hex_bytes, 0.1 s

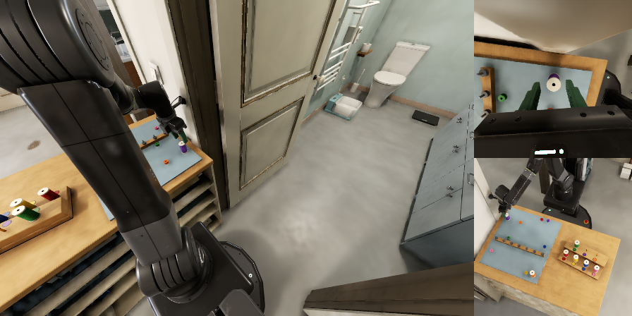R -254 484 554, 9 99 15, 85 0 -53, 46. Base. Head -45 48. Camera 576, 0 74 67, 100 0 0

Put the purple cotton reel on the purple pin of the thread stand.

7F5806849800800800943800800800800800
